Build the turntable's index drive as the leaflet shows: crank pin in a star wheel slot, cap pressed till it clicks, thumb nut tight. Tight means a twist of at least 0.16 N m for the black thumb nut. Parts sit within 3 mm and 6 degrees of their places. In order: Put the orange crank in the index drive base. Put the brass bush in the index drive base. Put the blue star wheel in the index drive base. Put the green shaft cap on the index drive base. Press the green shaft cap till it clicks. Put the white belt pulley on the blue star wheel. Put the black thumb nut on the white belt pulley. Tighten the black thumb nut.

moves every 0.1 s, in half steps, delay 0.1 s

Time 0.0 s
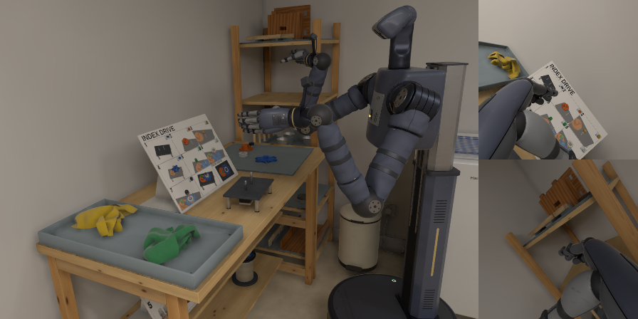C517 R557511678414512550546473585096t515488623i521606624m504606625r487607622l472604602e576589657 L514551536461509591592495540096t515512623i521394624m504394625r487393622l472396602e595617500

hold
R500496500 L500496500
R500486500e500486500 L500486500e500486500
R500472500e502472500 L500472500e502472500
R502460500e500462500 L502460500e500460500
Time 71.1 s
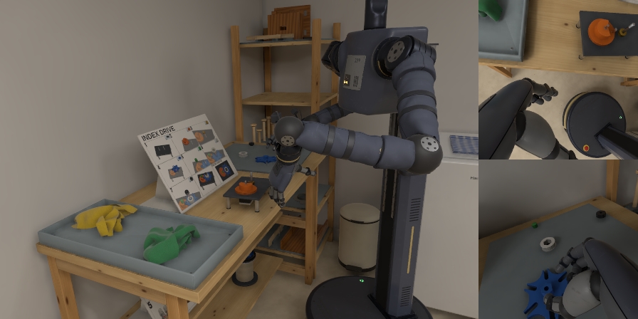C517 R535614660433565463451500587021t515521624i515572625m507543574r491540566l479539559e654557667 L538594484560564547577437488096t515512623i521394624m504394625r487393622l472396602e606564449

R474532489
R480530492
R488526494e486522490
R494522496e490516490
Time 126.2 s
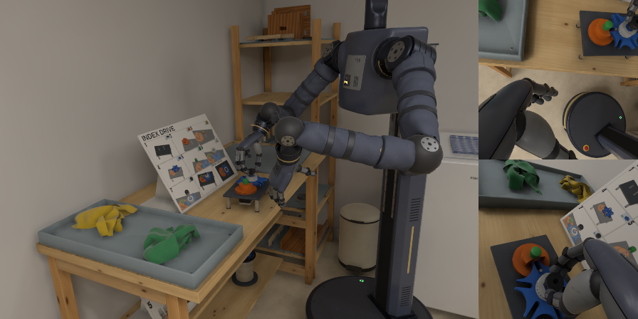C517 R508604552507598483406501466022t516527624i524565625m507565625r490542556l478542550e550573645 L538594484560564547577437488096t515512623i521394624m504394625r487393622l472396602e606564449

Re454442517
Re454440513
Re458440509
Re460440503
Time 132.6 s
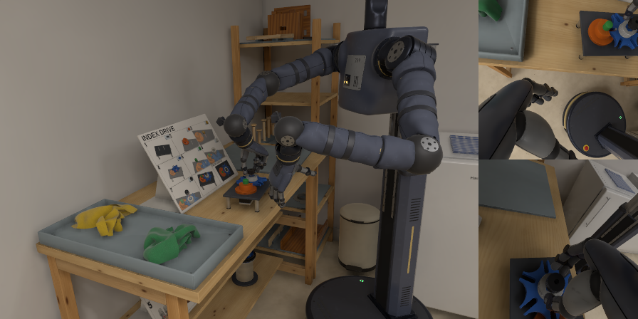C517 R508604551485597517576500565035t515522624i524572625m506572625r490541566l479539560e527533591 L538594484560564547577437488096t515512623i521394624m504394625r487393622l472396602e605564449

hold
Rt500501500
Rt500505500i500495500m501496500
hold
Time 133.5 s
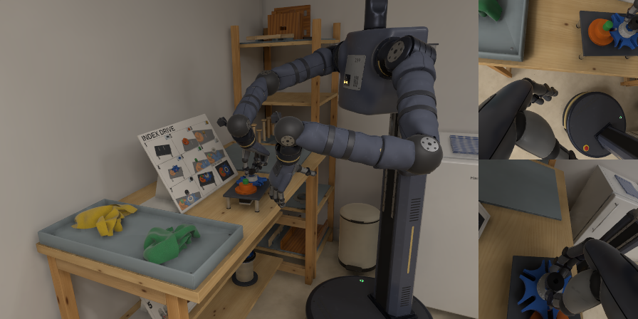C517 R508604551485597516573500569025t515525625i524565626m507567626r490541566l479539560e527532590 L538594484560564547577437488096t515512623i521394624m504394625r487393622l472396602e606564449

Rt501515496i499495498m499495498r500500497l500500497
Rt501516495i499493498m499494497
Rt501515496m500493497r500500497l501500497
Ri499492498m500492497r500500497e502512502
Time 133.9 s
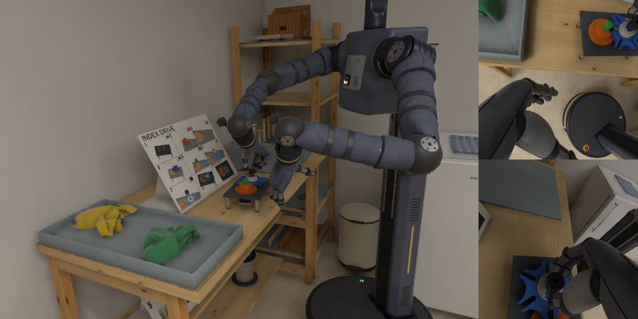C517 R508604551485597516573500568023t515528624i524566625m506567625r490541564l479539557e527532590 L538594484560564547577437488096t515512623i521394624m504394625r487393622l472396602e606564449

Rl501501498e504522506
Rr500500497l500501498
R500498500500510500500
R500498498500534500500t501515496m500493498r500501497l500500498
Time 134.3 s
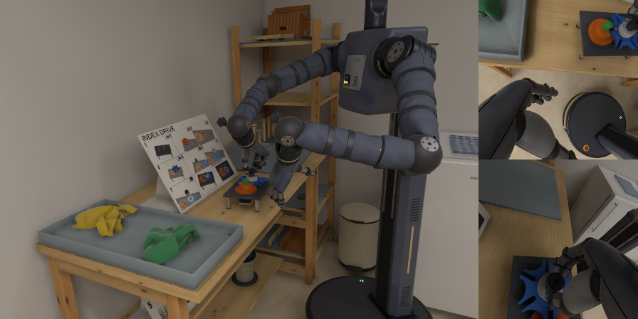C517 R508604551485597516574500568022t515528624i524565625m506566625r490541560l479540554e528535591 L538594484560564547577437488096t515512623i521394624m504394625r487393622l472396602e606564449

R498500498500562500500
R498500498500586500500r500501497l500501498
R496500498500600500500
R496500500500604500500
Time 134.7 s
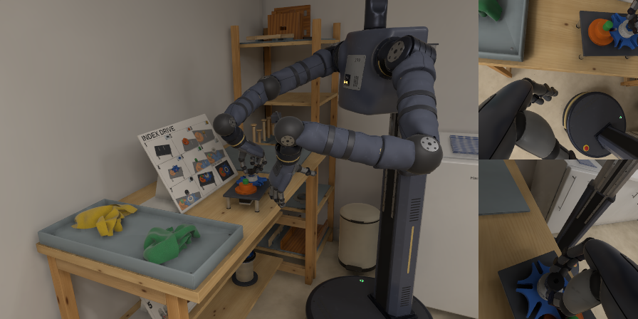C517 R508604551495597522598500522022t515528624i524565625m507567625r490542557l478541552e528537592 L538594484560564547577437488096t515512623i521394624m504394625r487393622l472396602e606564449

R496500500500604502500r500501499l500501499
R496500500498604502500
R496500502498604500500e495532620
R496500504500604500500
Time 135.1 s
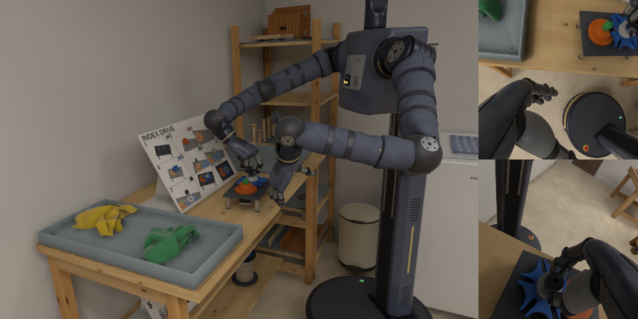C517 R508604551512597519584501446022t515528624i525565625m507566625r490542556l478542551e524541610 L538594484560564547577437488096t515512623i521394624m504394625r487393622l472396602e606564449

R496500504500606500500
R496500504498606500500
R498500502498590500500
R498498500498554500500
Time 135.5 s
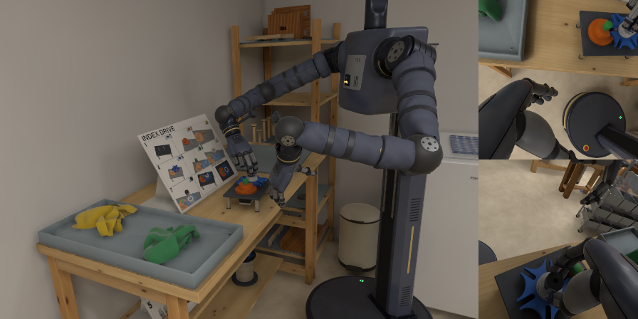C517 R508604551522597505521500402022t515528624i525565625m506566625r490543556l478542551e527546637 L538594484560564548577437488096t515512623i521394624m504394625r487393622l472396602e606564449

R498498500500526500500
R498500498500516500500
R498500498500512500500
R498498500500512500500
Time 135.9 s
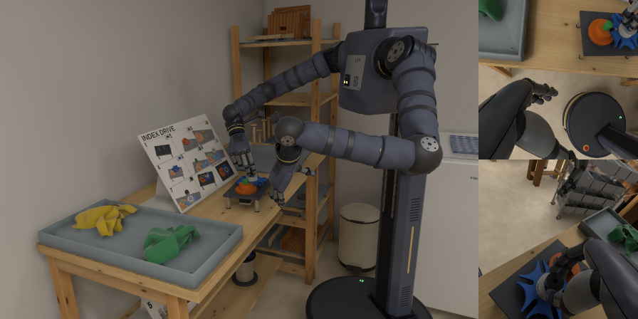C517 R508604551523597500500500400022t515528624i524565625m506566625r490543556l478542551e529547645 L538594484560564547577437488096t515512623i521394624m504394625r487393622l472396602e606564449

R498498500500512500500
R498500500500512500500
R498500500500514500500
R498500500500514500500
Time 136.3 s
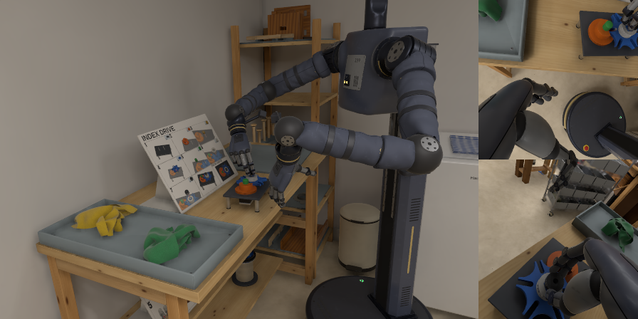C517 R508604551523597498490500400022t514528624i524565625m506566625r490543556l478542551e530546647 L538594484560564547577437488096t515512623i521394624m504394625r487393622l472396602e606564449

R498500500500512502500
R498500500502512502500
R498500500502514500500
R500498496500512500500e508512504
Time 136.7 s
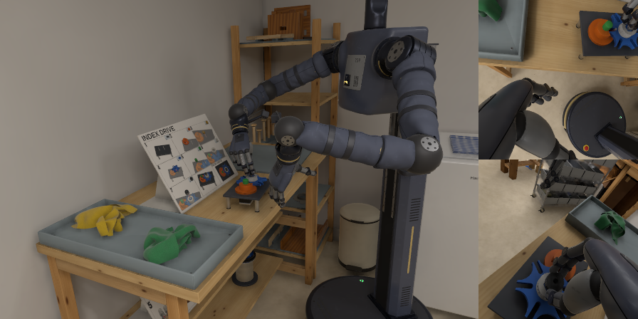C517 R508604551522598496480500402022t514528624i524565625m506566625r490543556l478542551e531546649 L538594484560564547577437488096t515512623i521394624m504394625r487393622l472396602e606564449

R506494484498506502500e530564489
R502494488498508502500t503515496e561612474
R498500500500520498500t505518496i499496499m500496498e583628464
R498500502502530500500i499498499e597626444
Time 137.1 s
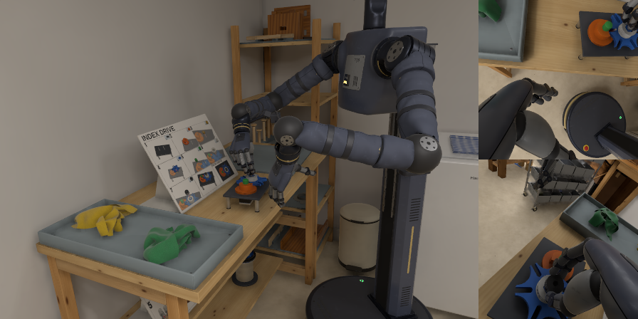C517 R508604551521597493472499404023t514525625i524562625m506564625r490543556l478542551e538559648 L538594485560564547577437488096t515512623i521394624m504394625r487393622l472396602e605564449

R498500502502534500500t504519495i499496499e608618419
R498502502500536500500e606596407
R500502502502536500500t502518495e594570404
R500502500502536500500e584548406
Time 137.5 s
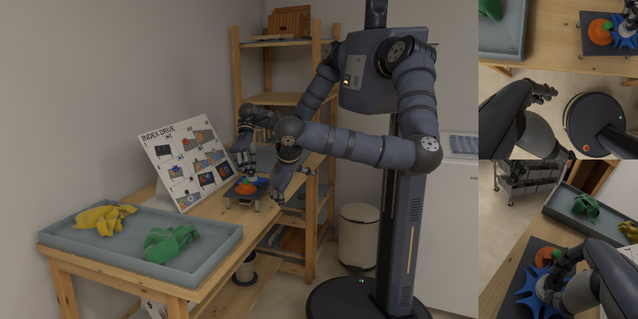C517 R508604551519597487448499415022t516527625i524564625m506565624r490543556l478542551e560583633 L538594484560564547577437488096t515512623i521394624m504394625r487393622l472396602e606564449

R500502500502528498500e562528428
R500502500502514500500
hold
hold
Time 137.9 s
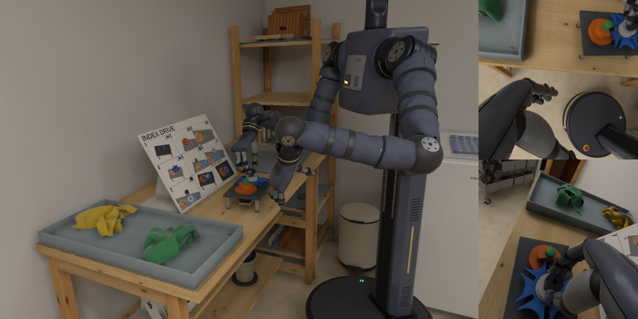C517 R508604551516597484434499425022t515527625i524564625m507565624r490543556l478542551e573590619 L538594484560564547577437488096t515512623i521394624m504394625r487393622l472396602e606564449

hold
R498502500502496498500t501509498i499497499m500497499
R498502500502492498500t499500500i500499500m500499500
R498502498502486500500t500498500i500501500m500502500
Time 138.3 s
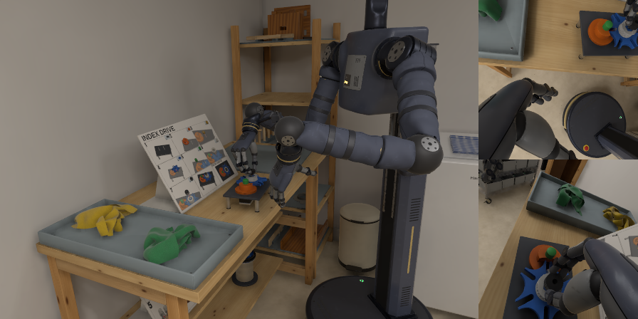C517 R508604551517597485436499424023t516526625i524565625m507565624r490543556l478542551e573590619 L538594484560564547577437488096t515512623i521394624m504394625r487393622l472396602e606564449

R500502498502474500500t500498500i500503500m500503500
R500502498500442500500t499497500i500504500m500505500e439474520
R500502496500412498500t499496499i500506500m500505500r500499502l500499501e405452530
R500500496500400498500r500497503l501497503e385428531
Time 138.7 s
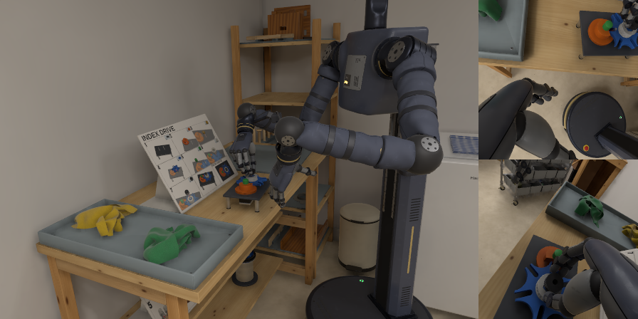C517 R508604551520598492463500407030t515523625i524568625m507569625r490543556l478542551e566587621 L538594484560564547577437488096t515512623i521394624m504394625r487393622l472396602e605564449

R500500496500398498500t500499500m500502501r500498506l500499504e386414517
R500500498500400500500r500499504l500499503e396410491
R504498496500398500500t500501500r500500503l500499506e407404468
R504498496500398498500r500500502e417396448
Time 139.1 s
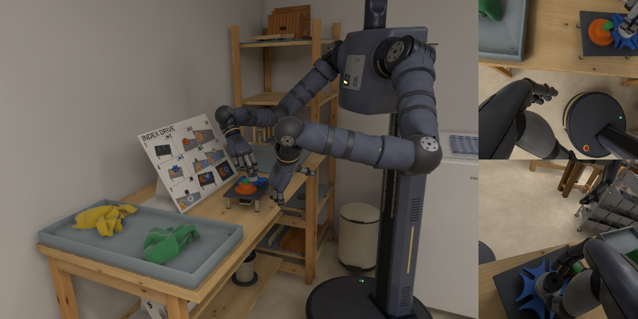C517 R507604551520598509538501407036t515521625i524572625m507572625r490540562l478540555e542570624 L538594484560564547577437488096t515512623i521394624m504394625r487393622l472396602e606564449

R502500498500400498500r500500502e436398428
R502500498500400498500r500500502l501500501e462412413
R504498498500398500500r500500502e480426405
R506498498500398500500r500500502e492434410
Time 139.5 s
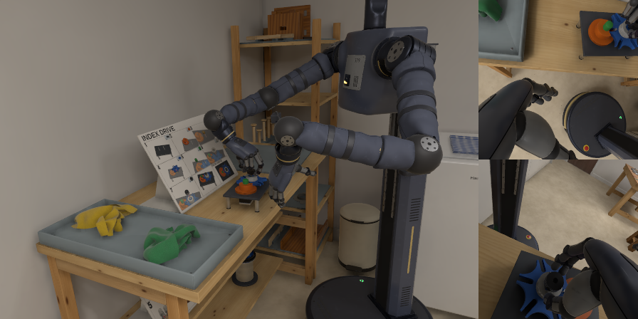C517 R508604551509597521592500460035t515521624i524572625m507572625r490540564l479539559e528549610 L538594484560564547577437488096t515512623i521394624m504394625r487393622l472396602e606564449

R506498500500400500500e500444422
R504498502500400500500
R504498502502400500500
R506500502502400500500
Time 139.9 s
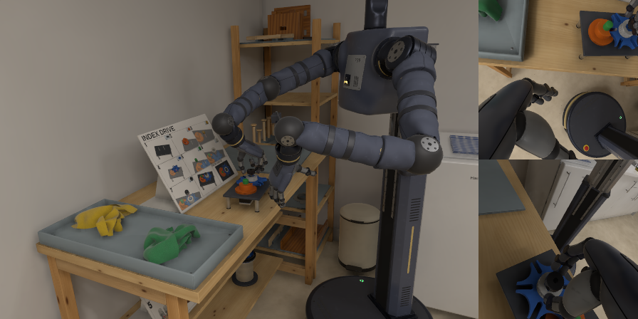C517 R508604551492597521594501535035t515521624i524572625m507572625r490540566l479539559e527538593 L538594484560564547577437488096t515512623i521394624m504394625r487393622l472396602e605564449

R504500504500398500500
R504500504500398500500e490488516
R504500504502400498500e491502526
R502500504502402500500e487498536
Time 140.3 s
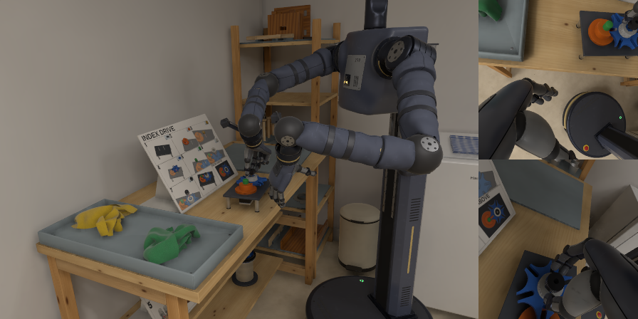C517 R508604551479597509542500591035t515521624i524572625m507572625r490540566l479539559e527534593 L538594484560564548577437488096t515512623i521394624m504394625r487393622l472396602e606564449

R500500504500400500500e479466535
R500500504500400500500
R500500504500402500500
R500500506500402498500e481458558
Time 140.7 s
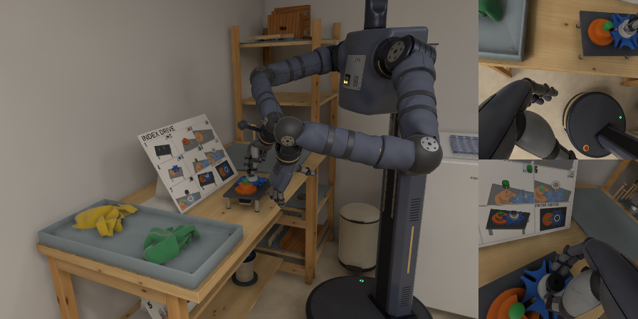C517 R508604551478597493468500595035t515521624i524572625m507572625r490540566l479539559e523529601 L538594484560564548577437488096t515512623i521394624m504394625r487393622l472396602e606564449

R498498506500400500500
R498500504500400500500e486460574
R496500502500400500500e492478590
R496500502500400500500
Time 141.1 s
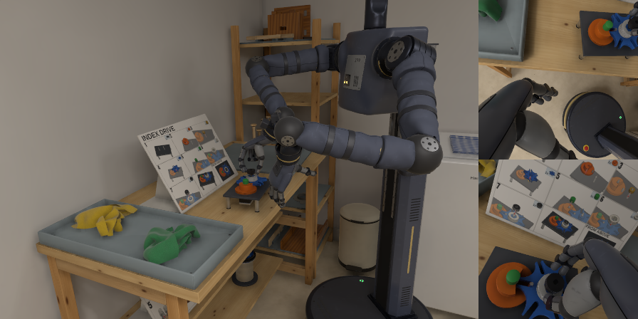C517 R508604551490597480411500546035t515521624i524572625m507572625r490540566l479539559e519519615 L538594484560564548577437488096t515512623i521394624m504394625r487393622l472396602e606564449

R496498502500408500500
R498498502500444500500
R498498500500480500500
hold
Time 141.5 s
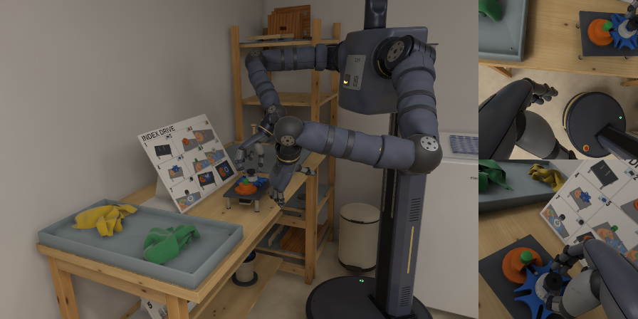C517 R508604552501598478400500493035t515521624i524572625m507572625r490540566l479539559e519514630 L538594484560564547577437488096t515512623i521394624m504394625r487393622l472396602e606564449

R498500498
hold
hold
Rt500505500i500495500m500495500
